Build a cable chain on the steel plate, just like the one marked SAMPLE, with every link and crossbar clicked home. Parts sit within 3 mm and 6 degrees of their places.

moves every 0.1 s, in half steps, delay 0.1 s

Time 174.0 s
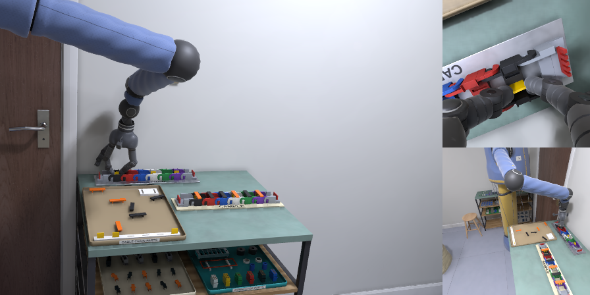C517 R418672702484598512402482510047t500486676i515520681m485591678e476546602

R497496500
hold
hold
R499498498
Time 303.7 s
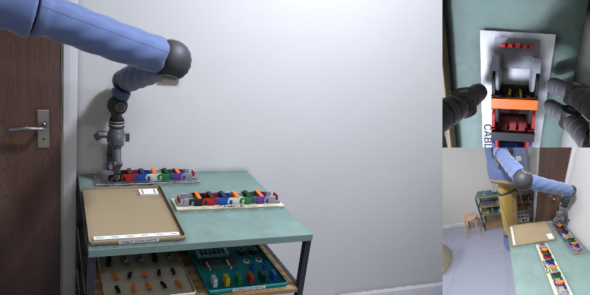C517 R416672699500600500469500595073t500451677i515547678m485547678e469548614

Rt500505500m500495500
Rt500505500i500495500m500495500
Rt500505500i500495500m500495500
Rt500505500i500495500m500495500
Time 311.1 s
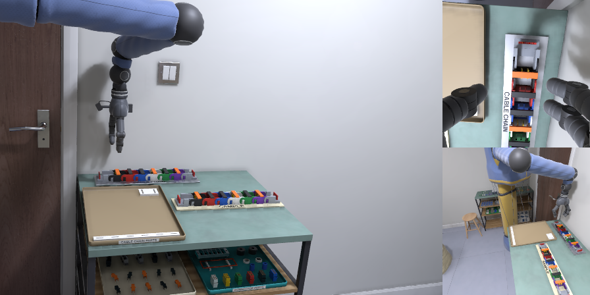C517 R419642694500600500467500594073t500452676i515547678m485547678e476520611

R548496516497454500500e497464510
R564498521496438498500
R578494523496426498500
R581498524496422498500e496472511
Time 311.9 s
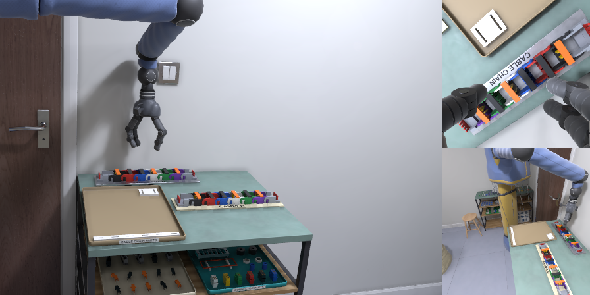C517 R446643702504600496406505533073t500452676i515547678m485547678e474507615

R579532521498422494500
R577558529500422493500
R575574539502422493500
R562574538502430493500
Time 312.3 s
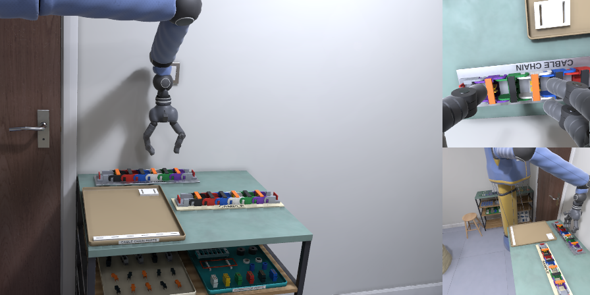C517 R463649708509600498403508479073t500452676i515547678m485547678e473508618

R552556536502440493500
R535536529504456495500
R517520525503472498500
R502506516503486498500
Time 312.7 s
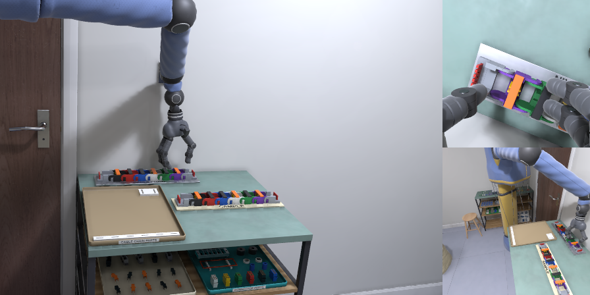C517 R475663715511599503421511439073t500452676i515547678m485547678e469513623

hold
hold
hold
Rt500506500i500508500m500494500
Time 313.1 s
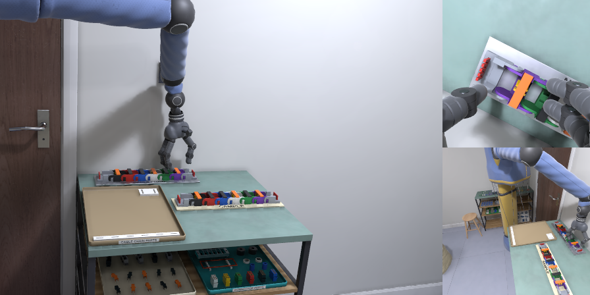C517 R476664717512599504425512435073t500452676i515547678m485547678e468514624

Rt500520501i500520500m500486501
Rt500520501i500517500m500486501
R497496500t500519500i500523497m500486501
Ri500523495m500485499
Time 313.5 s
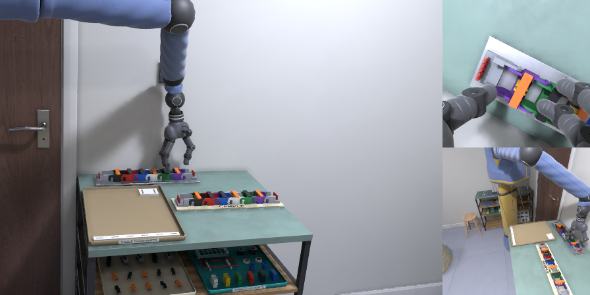C517 R476664718512599505425512435059t500468677i515563678m485536679e468514624

Ri500523494m500488499
Ri500519494
Ri500514496
Ri500510497
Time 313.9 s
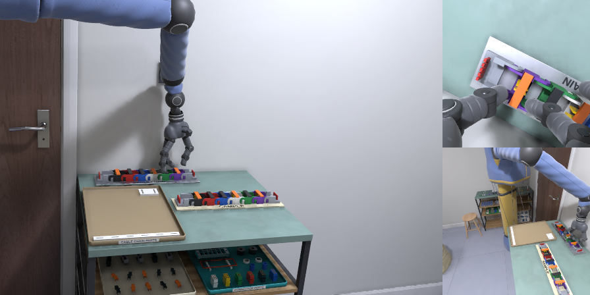C517 R476664718512599505425512435055t500478677i515589672m485522678e468514624

Ri500508498
Ri500507498
Ri500507498
R499498498i500507498
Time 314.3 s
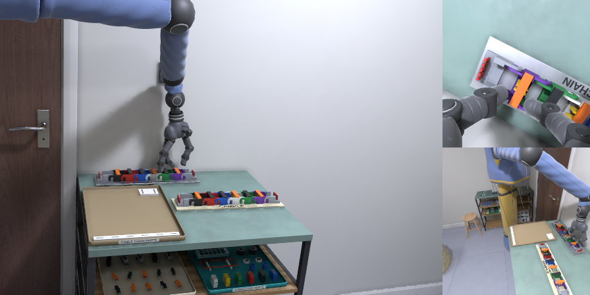C517 R476664718512599505425512435060t500478677i515601669m485521678e468514624

R499504498i500507498
R498512497i500507497
R496516498i500508496
R496516498i500508495
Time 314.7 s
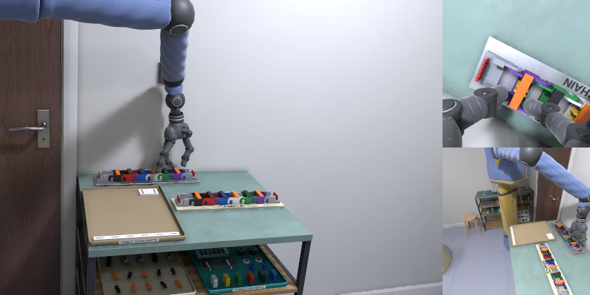C517 R476665718512599505425512435065t500478677i515611666m485521678e468515625

R496508498i500507495
Ri500507495
R497496500
Ri500505497
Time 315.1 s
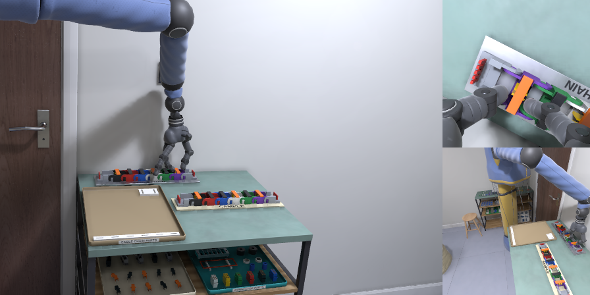C517 R476668717512599505425512435070t500478677i515620660m485521678e468517625

Ri500504497
R498498501
hold
R499498498
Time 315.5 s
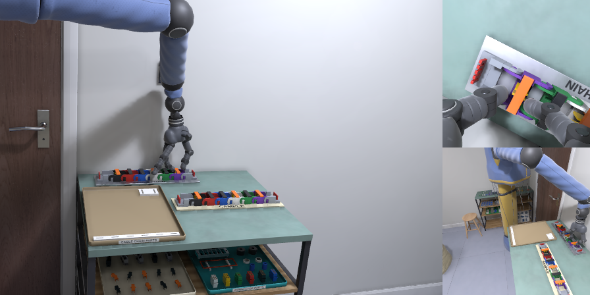C517 R476668718512599505425512435073t500478677i515627655m485521678e468517625

hold
hold
R497496500
hold
R497500500
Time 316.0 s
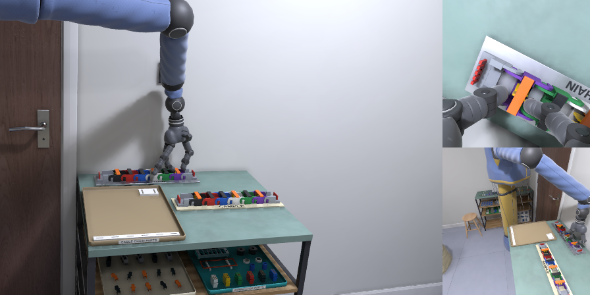C517 R476668718512599505425512435073t500478677i515627655m485521678e468517625

R497502500
R497502500
R497500500
R497500500
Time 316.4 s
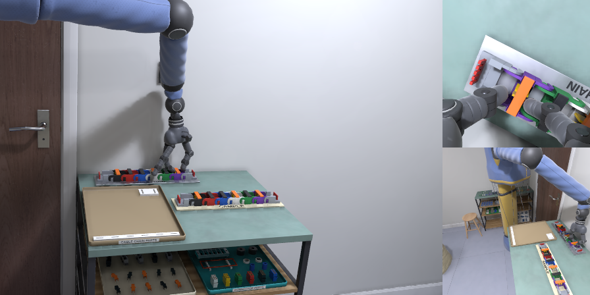C517 R476669718512599505425512435073t500478677i515627655m485521678e467518625

hold
R496496501
R497496502
hold
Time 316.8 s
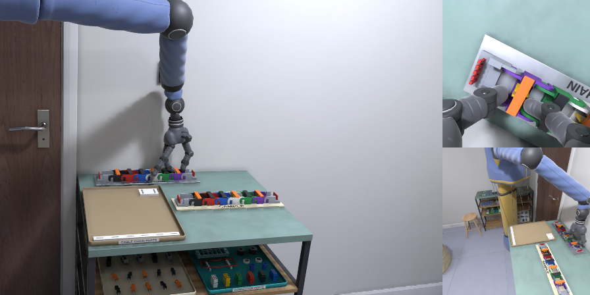C517 R476669718512599505425512435073t500478677i515627655m485521678e467518626

R498498501
hold
R496496501
R496496501
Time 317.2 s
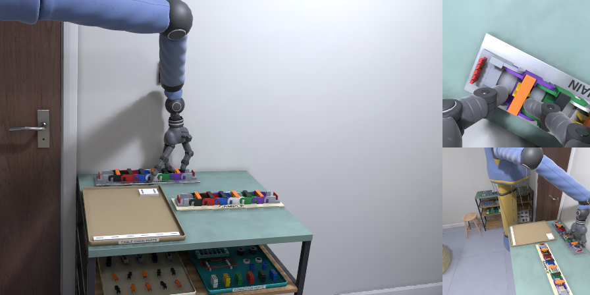C517 R476670718512599505425512435073t500478677i515627655m485521678e467518626

Rm500499500
hold
hold
hold
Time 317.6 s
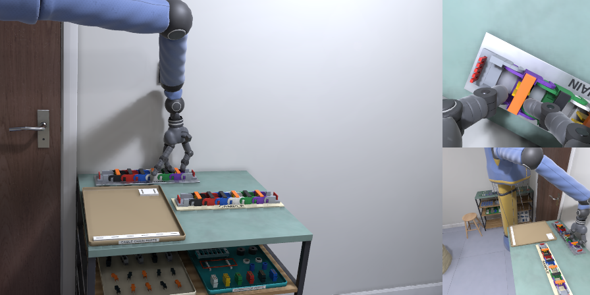C517 R476669719512599505425512435073t500478677i515627655m485520678e467518626

Rm500501500
R497494500
hold
R497492500
R499490498
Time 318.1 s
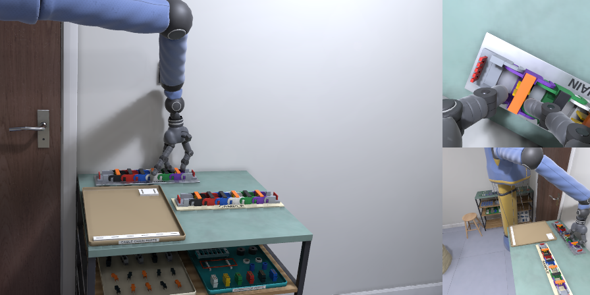C517 R476669719512599505425512435073t500478677i515627655m485521678e467518626

R499488498
Rm500499500
hold
hold
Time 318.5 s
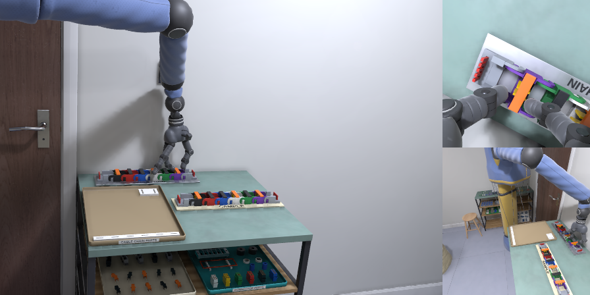C517 R476668719512599505425512435073t500478677i515627655m485521678e467517626

R498496494
R499496488
R499496486
R499496486
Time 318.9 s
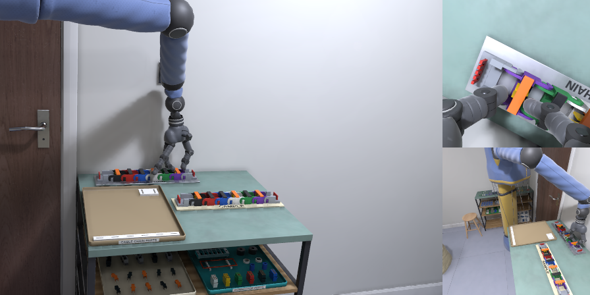C517 R476668717512599505425512435073t500478677i515627655m485520678e468517625

hold
hold
hold
R497500500
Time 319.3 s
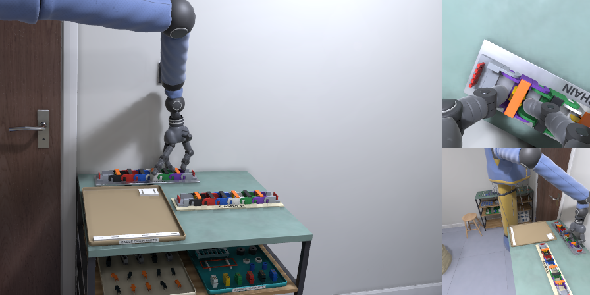C517 R477668716512599505425512435073t500478677i515627655m485520678e469517624

R498500501
R498500501
hold
hold
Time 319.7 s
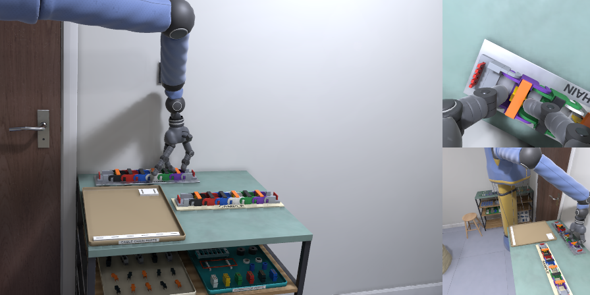C517 R477669716512599505425512435073t500478677i515627655m485520678e468517624

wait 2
R499498498
R497500500
R497502500
R496500498
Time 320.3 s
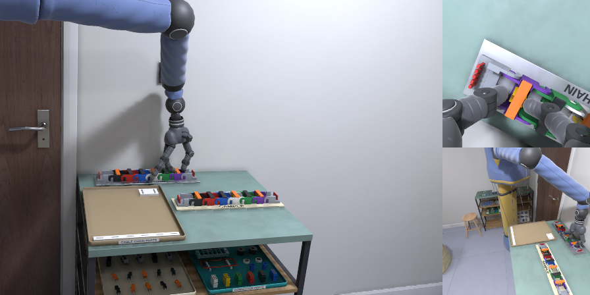C517 R477669716512599505425512435073t500478677i515627655m485520678e468518624

hold
R498496497
R499496496
hold
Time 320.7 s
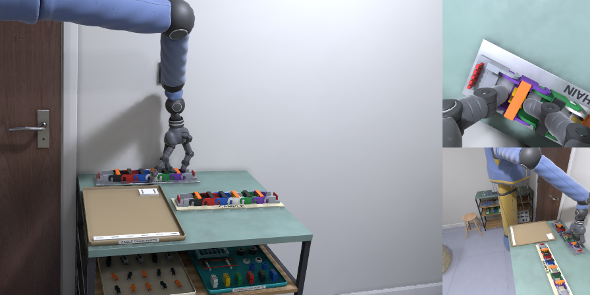C517 R477669716512599505425512435073t500478677i515627655m485520678e468518624

R499498496
hold
R499496496
Rm500501500
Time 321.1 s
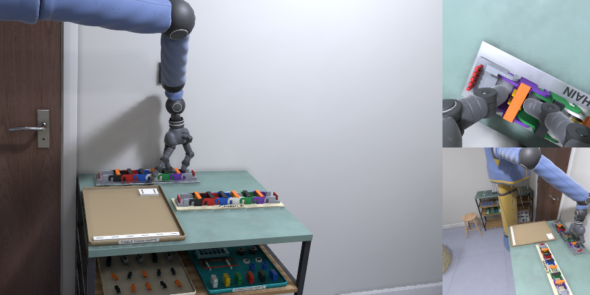C517 R477669715512599505425512435073t500478677i515627655m485520678e469518623

hold
hold
hold
R497496500
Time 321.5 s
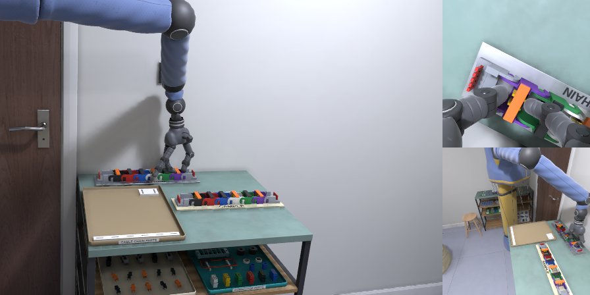C517 R477669715512599505425512435073t500478677i515627655m485521678e469518623

R497494500m500499500
hold
R497492500
R499490498
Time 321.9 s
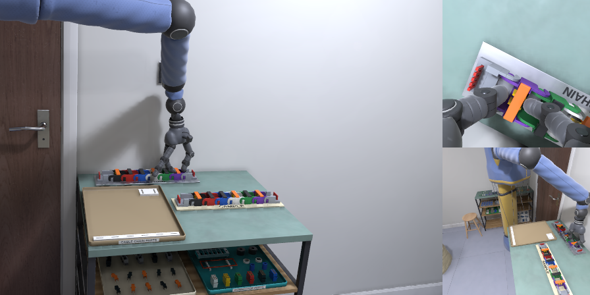C517 R477669715512599505425512435073t500478677i515627655m485520678e469518623

R499488498
hold
hold
hold
